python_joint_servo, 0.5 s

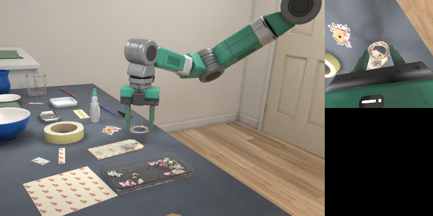R joints 57 49 -70 91 48 -106 145, 507 -120 45, -1 0 -100, -82 57 1, 58. Torso joints 180. Base. Camera 922 644 378, -52 -80 -30, -85 53 6
arm.servo_j([0.986, 0.858, -1.216, 1.582, 0.835, -1.851, 2.536])
arm.gripper.move(0.058)
torso.move(0.180)
base.move(0.000, 0.000, 0.000)

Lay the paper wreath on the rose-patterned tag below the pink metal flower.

arm.servo_j([0.620, 1.005, -1.078, 1.071, 0.848, -1.664, 2.664])
arm.gripper.move(0.056)
torso.move(0.181)
